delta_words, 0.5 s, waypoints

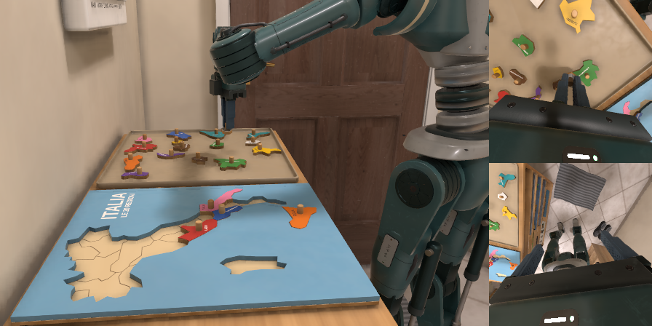R 381 -10 1339, 0 100 0, 81 0 59, 110. L -42 271 1128, 0 100 0, 47 0 -88, 10. Base. Camera 375, 0 32 95, 100 0 0

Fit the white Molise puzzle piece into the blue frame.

R right 0 tipaway 0 L left 13 up 3 near 186 ccw 9 close 10 B500500500
